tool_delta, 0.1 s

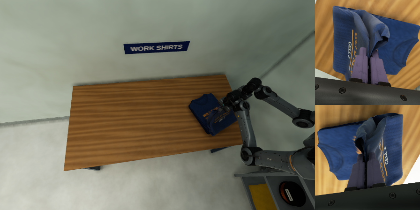R 702 976 557, 0 100 0, 52 0 -85, 7. L 543 977 458, 1 100 0, -52 1 85, 8. Base. Camera 1271, 7 89 44, 100 -8 0

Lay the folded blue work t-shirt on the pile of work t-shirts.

R500493506500500500501 L500506506501501500501 B500500500
